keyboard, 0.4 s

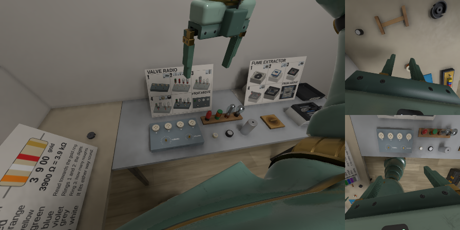R 90 146 281, 0 100 0, 91 0 41, 110. L -479 498 -347, 1 100 0, 94 0 -35, 38. Base. Camera 609, 0 77 64, 100 0 0

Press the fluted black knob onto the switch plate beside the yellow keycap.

L> a27 f5 w15 q1
